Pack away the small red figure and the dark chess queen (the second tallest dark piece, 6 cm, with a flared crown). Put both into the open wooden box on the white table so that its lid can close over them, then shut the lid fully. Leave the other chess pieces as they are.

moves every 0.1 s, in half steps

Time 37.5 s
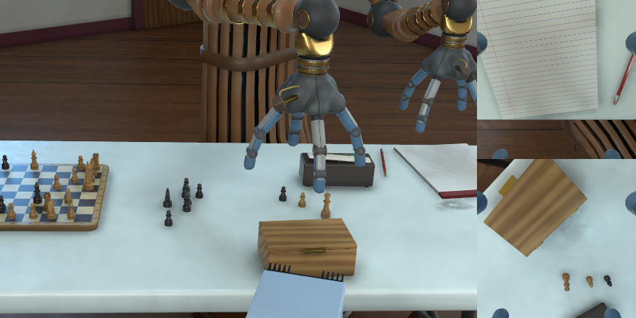C524 R544656600500600500485500599196t500390678i609500679m500610679r390500679e481590684 L640673717500600500435500424195t500610679i610500679m500390679r390500679e616636813

hold
hold
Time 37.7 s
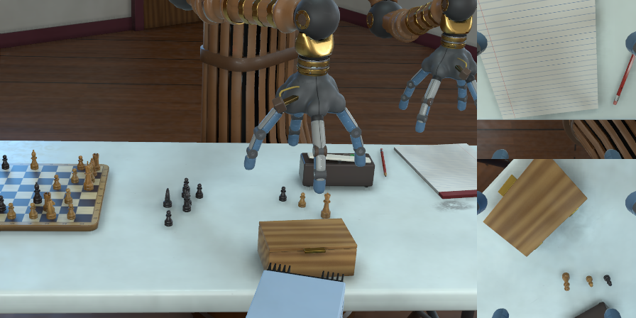C524 R544656600500600500485500599196t500390678i609500679m500610679r390500679e481590684 L640673717500600500435500424195t500610679i610500679m500390679r390500679e616636814

hold
hold
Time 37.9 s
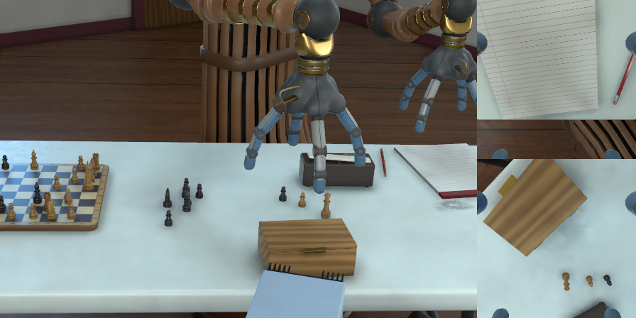C524 R544656600500600500485500599196t500390678i609500679m500610679r390500679e481590684 L640673717500600500435500424195t500610679i610500679m500390679r390500679e616636814

hold
hold
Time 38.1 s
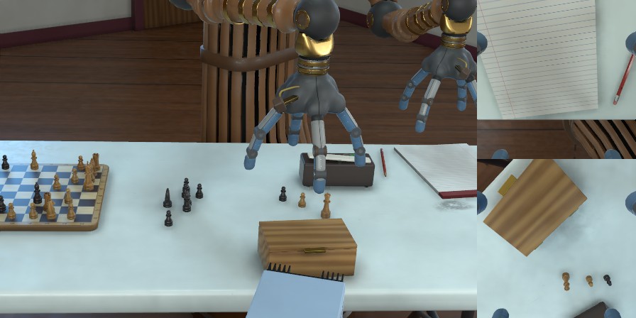C524 R544656600500600500485500599196t500390678i609500679m500610679r390500679e481590684 L640673717500600500435500424195t500610679i610500679m500390679r390500679e616636814

hold
hold
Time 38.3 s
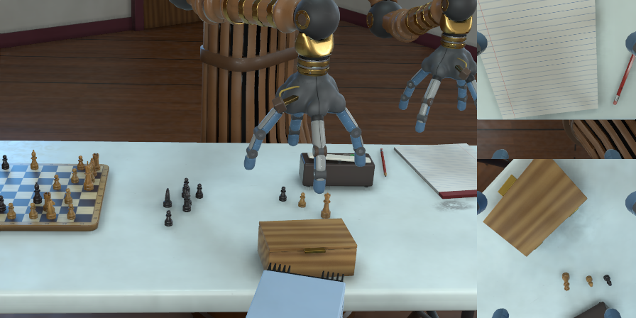C524 R544656600500600500485500599196t500390678i609500679m500610679r390500679e481590684 L640673717500600500435500424195t500610679i610500679m500390679r390500679e616636814

done
